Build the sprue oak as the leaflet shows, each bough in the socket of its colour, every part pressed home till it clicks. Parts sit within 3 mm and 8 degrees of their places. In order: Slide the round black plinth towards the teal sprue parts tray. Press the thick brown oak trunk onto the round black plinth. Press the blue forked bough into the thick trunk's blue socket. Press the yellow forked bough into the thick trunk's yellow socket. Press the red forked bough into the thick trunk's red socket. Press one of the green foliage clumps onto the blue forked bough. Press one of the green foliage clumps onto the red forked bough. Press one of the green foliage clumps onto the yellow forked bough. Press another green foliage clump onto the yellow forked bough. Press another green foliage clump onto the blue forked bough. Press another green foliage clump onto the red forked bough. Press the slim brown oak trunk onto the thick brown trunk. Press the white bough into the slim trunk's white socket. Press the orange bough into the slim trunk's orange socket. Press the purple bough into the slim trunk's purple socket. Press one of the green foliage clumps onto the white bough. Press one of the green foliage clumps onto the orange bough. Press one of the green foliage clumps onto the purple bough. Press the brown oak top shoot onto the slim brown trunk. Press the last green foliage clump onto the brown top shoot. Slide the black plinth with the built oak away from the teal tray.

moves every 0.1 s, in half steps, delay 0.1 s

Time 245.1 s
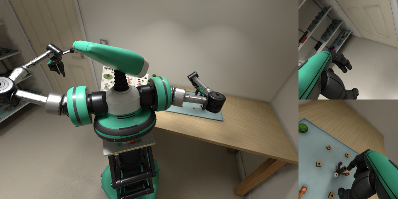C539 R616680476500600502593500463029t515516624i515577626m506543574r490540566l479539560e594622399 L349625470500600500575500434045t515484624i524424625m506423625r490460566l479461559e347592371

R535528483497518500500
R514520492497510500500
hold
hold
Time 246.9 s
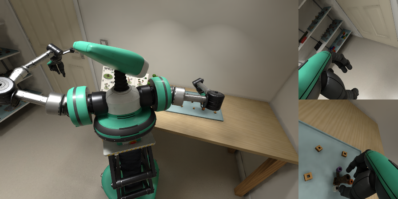C539 R622692473500600500587500451019t515523624i515571625m507543574r490540566l478539560e594623403 L349625470500600500575500434045t515484624i524424625m506423625r490460566l479461559e347592371

Rt500505500
R500498500t500504500i500496500
Rt500504500
Rt500504500i500496500
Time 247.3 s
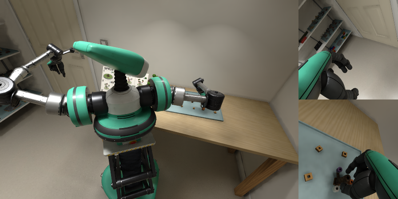C539 R623692473500600500587500451011t515529624i515567625m507543574r490540566l478539560e594623403 L349625470500600500575500434045t515484624i524424625m506423625r490460566l479461559e347592371

Rt500504500i500496500
Rt500504500i500496500
Rt500504500i500496500
Rt500500499i500499500
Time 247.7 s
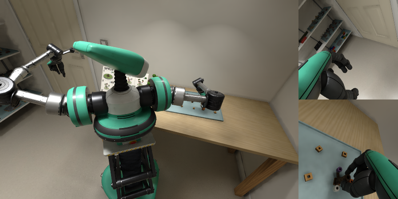C539 R623692473500600500587500451004t515534625i515562625m507543574r490540566l478539560e594623403 L349625470500600500575500434045t515484624i524424625m506423625r490460566l479461559e347592371

Rt500504498i500496498m500500499r500500499l501500499
Rt501509497i502492497m500500497r500500497l501500497
Rt501511497i502490497
Rm500500497r500500497l501500497
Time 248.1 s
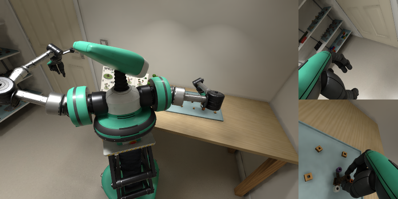C539 R623692473500600500587500451002t515534624i516560625m507543573r490540565l479539559e594623403 L349625470500600500575500434045t515484624i524424625m506423625r490460566l479461559e347592371

R500496500m500500497r500500497
R500480500m500500497r500500497l500500498
R496460501500504500500m500500497r500500497l500500498
R473438501500518500500m500500497r500500497l500500498
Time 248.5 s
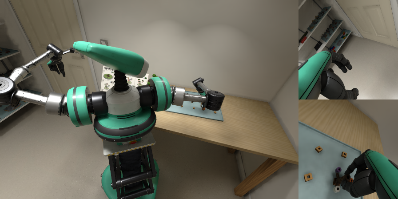C539 R623691473500600500587500451002t515535624i516560625m507544569r490540561l479540555e594623402 L349625470500600500575500434045t515484624i524424625m506423625r490460566l479461559e347592371

R445430505500534500500e502480526
R427440507499542498500m500500497r500501498l500501498e504470540
R417460507497544500500e502468549
R415470508498544501500e500460546
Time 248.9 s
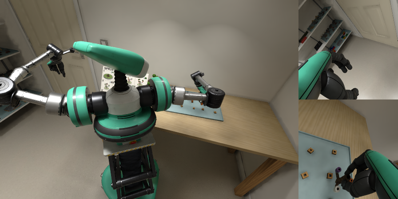C539 R614678473501600500576500435002t515535624i516560625m507544566r491540558l479540553e594619406 L349625470499600500575500434045t515484624i524424625m506423625r490460566l479461559e347592371

R411476506498546501500t502510497m500501498r499501499l500501499e495444552
R405480508498548501500e492446555
R396482510498552501500e489454557
R383480513500562503500r500502499e487468561
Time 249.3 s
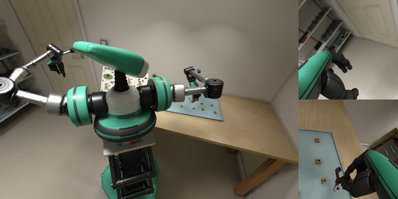C539 R596673475501600500552499414002t515535624i516560625m507545563r490541557l478541552e594610416 L349626470499600500575500434045t515484624i524424625m506423625r490460566l479461559e347592371

R370480515500570503500e489490557
R364476524500574503500e490516559
R366476533500576503500e490542559
R372478547500576503500e487564558
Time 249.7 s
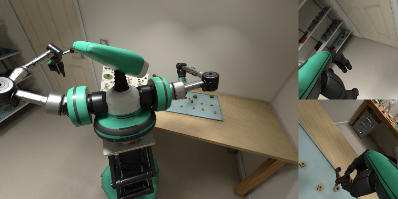C539 R570668478501600500508500400002t515535624i516560625m507545563r490543556l478541551e591607427 L349625470499600500575500434045t515484624i524424625m506423625r490460566l479461559e347592371

R379478559500576503500
R387476570500578503500
R394476582500578503500
R402476592500576503500
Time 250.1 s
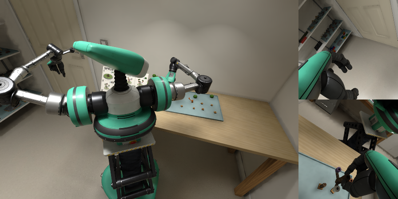C539 R543663491501600499450499413002t515535624i516560625m507545563r490543556l478541551e585626444 L349625470499600500575500434045t515484624i524424625m506423625r490460566l479461559e347592371

R407478603501576502500e450546567
R416478611501576502500
R424476617501574502500
R428476619503572500500
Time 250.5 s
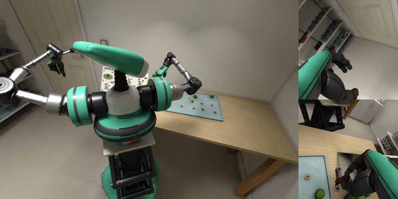C539 R525658512499600498413498450002t515535624i516560625m507545563r490543556l478541551e574634458 L349626470499600500575500434045t515484624i524424625m506423625r490460566l479461559e347592371

R431478620503570500500
R432482621504568502500
R434490617504564502500
R447518592503550500500
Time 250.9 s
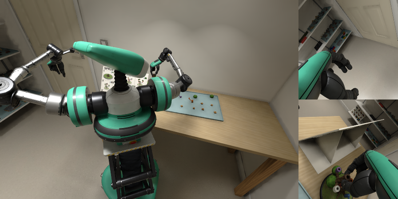C539 R513655534498600498401498490002t516535624i516560625m507545563r490543556l478541551e564634467 L349625470499600500575500434045t515484624i524424625m506423625r490460566l479461559e347592371

R465542560504534499500
R483554531504518499500
R496546511503508500500
R498528501
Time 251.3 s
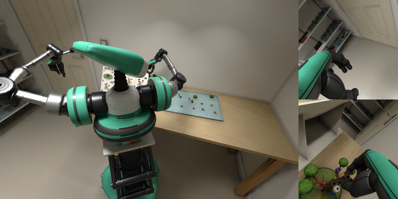C539 R505662548498600500401499516002t516535624i516560625m507545563r490543556l478541551e556636471 L349626470500600500575500434045t515484624i524424625m506423625r490460566l479461559e347592371

hold
hold
hold
hold
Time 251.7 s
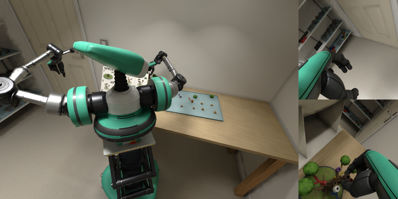C539 R505665548498600500401498517002t516535624i516560625m507545563r490543556l478541551e557637471 L349625470500600500575500434045t515484624i524424625m506423625r490460566l479461559e347592371

R501502502501502502500
R502506503504502502500
R502508503
R501508502501500502500
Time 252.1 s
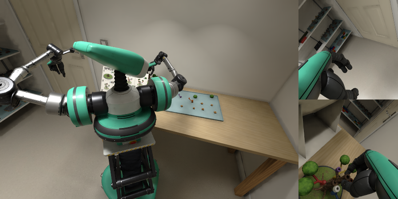C539 R505666548497600502402497518002t516535624i516560625m507545563r490543556l478541551e557637470 L349625470500600500575500434045t515484624i524424625m506423625r490460566l479461559e347592371

R498508501
R499506498
R500504500
hold
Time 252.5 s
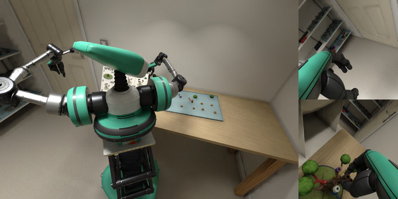C539 R505667548497600502402496518002t516535624i516560625m507545563r490543556l478541551e557638470 L349625470500600500575500434045t515484624i524424625m506423625r490460566l479461559e347592371

hold
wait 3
R500502497
R500506497
R499508498
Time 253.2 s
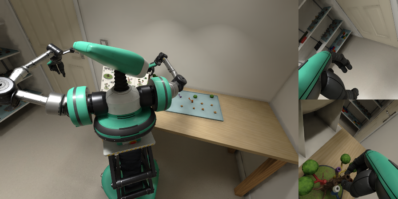C539 R505668548497600502402497518002t516535624i516560625m507545563r490543556l478541551e558638470 L349625470500600500575500434045t515484624i524424625m506423625r490460566l479461559e347592371

R500508500
R500508500
R500508500
hold
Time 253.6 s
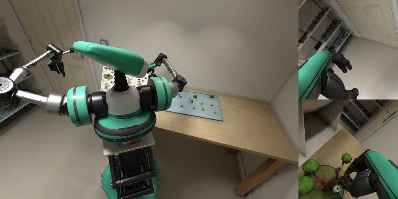C539 R505669548497600502402496518002t515535624i516560625m507545563r490543556l478541551e557639470 L349625470500600500575500434045t515484624i524424625m506423625r490460566l479461559e347592371

hold
hold
R500502500
R500500500
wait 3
R499498498t503509497
R499496498
R498496501
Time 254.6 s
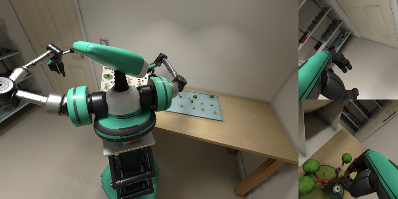C539 R505669548497600502402497518002t516535624i516560625m507545563r490543556l478541551e558638470 L349625470500600500575500434045t515484624i524424625m506423625r490460566l479461559e347592371

hold
R499496498
hold
hold
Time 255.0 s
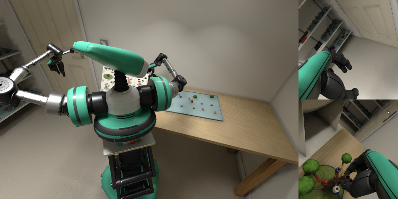C539 R505669548497600502402497518002t516535624i516560625m507545563r490543556l478541551e557638470 L349625470500600500575500434045t515484624i524424625m506423625r490460566l479461559e347592371

R500498500t501508498i500493498
Rt500503499i500498499
Rt500499500i500501500
R499496498t500499500
R500480500t500498500i500502500
R503466498500496500500t500498500i500503500
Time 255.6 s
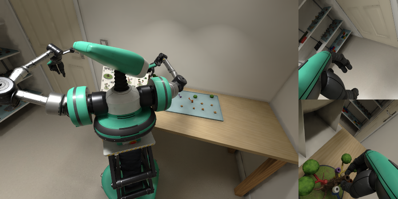C539 R505667548497600502402496518006t516532624i516561625m507545563r490543556l478541551e557638470 L349625470500600500575500434045t515484624i524424625m506423625r490460566l479461559e347592371

R520468480500472500500t500494500i500506500m500500502r500499501l500499501
R536486462500446500500t500494500r500497503l500499504
R548506455500430500500i499504500m500498507r500498506l500499503
R550518453499426498500t499497500m500498508l501499506
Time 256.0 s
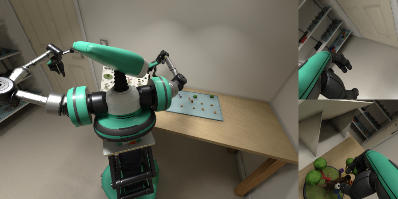C539 R509663543496600502400496493014t516527624i516567625m507544565r490541558l478540554e557636471 L349625470500600500575500434045t515484624i524424625m506423625r490460566l479461559e347592371

R548524455499426498500m499499507r500500503l501499504
R545528457499426498500m500500502r500500502l501499504
R544528458499426498500m500501502r500500502e493480511
R545528460498426497500r500500502l500500501e501466507
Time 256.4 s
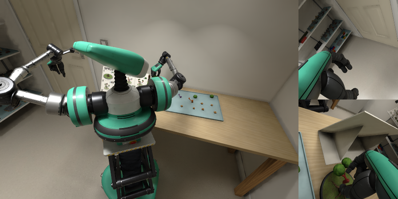C539 R520669533497600500421497439016t515525624i515569625m507543572r490540564l479539559e555634472 L349625470500600500575500434045t515484624i524424625m506423625r490460566l479461559e347592371

R545524467499430498500r500500502e506450505
R543524474499434498500r500500502e504442505
R547524479499434498500m500500501e498442507
R551524481499432498500e495448506
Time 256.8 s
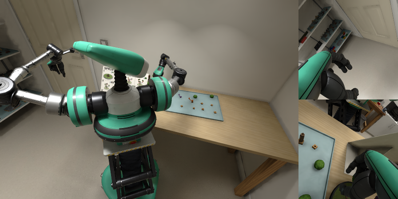C539 R528674528498600499453498412016t515525624i515569625m507543573r490540566l479539559e557626473 L349625470500600500575500434045t515484624i524424625m506423625r490460566l479461559e347592371

R555524485499428498500e494460502
R555526490500426497500e497474502
R556526494502426499500e504484499
R557528499500426500500e509494495
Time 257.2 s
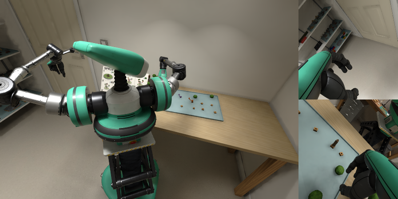C539 R539679525499600499502499400016t515525624i515569625m507543574r490540566l479539559e556617474 L349625470500600500575500434045t515484624i524424625m506423625r490460566l479461559e347592371

R558526503499426498500e514496489
R559526507500426497500e519496488
R561526510502426499500
R563528512502426499500
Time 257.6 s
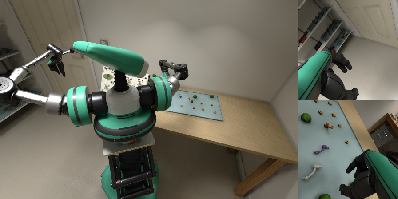C539 R553685527500600498557499418016t515525624i515569625m507543574r490540566l479539559e560616471 L349625470500600500575500434045t515484624i524424625m506423625r490460566l479461559e347592371

R563530512502428499500
R561532513503428500500
R551536511503438500500
R535538506502454499500
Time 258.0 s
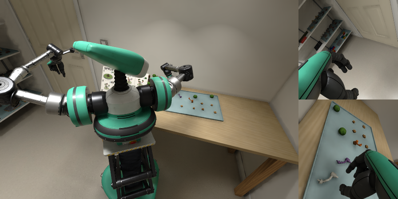C539 R565691529500600499589500454016t515525624i515569625m507543574r490540566l479539559e568616465 L349625470500600500575500434045t515484624i524424625m506423625r490460566l479461559e347592371

R515528503502472499500
R506514501
hold
hold
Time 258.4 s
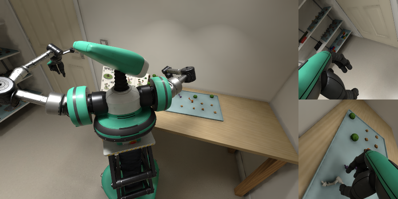C539 R568695530501600499594499466016t515525624i515569625m507543574r490540566l479539559e570617464 L349625470500600500575500434045t515484624i524424625m506423625r490460566l479461559e347592371

R500500500
R503512500501498502500
R503526500
R503532500
R500528500
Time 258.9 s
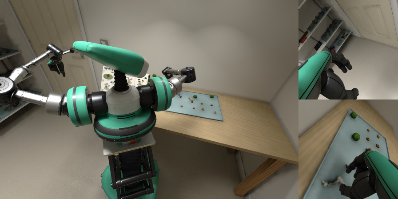C539 R568698530500600500594500467016t515525624i515569625m507543574r490540566l479539559e570618464 L349625470500600500575500434045t515484624i524424625m506423625r490460566l479461559e347592371

R498522501
R500514500
R500508500
hold
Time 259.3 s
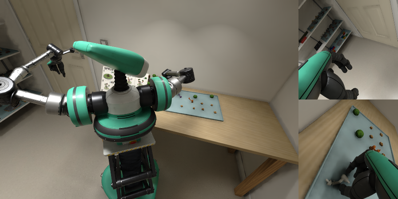C539 R568703530500600500594500467016t515525624i515569625m507543574r490540566l479539559e569620465 L349625470500600500575500434045t515484624i524424625m506423625r490460566l479461559e347592371

hold
hold
R502500499t500505500i500496500
R502500496
Ri500496500
